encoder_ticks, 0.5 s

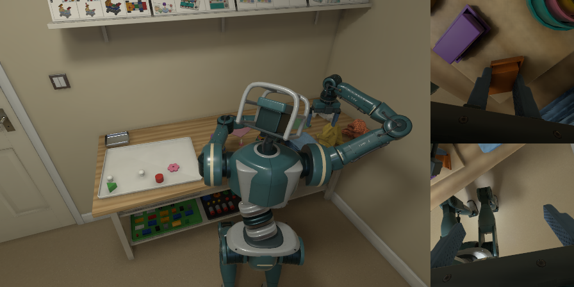R joints 0 121 39 115 -44 105 -137, 285 -303 289, 0 0 -100, 0 -100 0, 110. L joints 92 -10 -89 74 -88 91 131, 402 -142 44, 0 0 -100, 73 -68 0, 29. Torso joints 257. Base. Camera -729 186 909, 81 2 -59, 1 -100 -1
2045,3428,2490,3355,1549,3246,488,110,3095,1932,1039,2888,1043,3087,3539,29,257,0,0,2048

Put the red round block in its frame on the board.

2045,3428,2490,3355,1549,3246,488,110,3095,1933,1038,2889,1042,3086,3539,45,257,0,0,2048
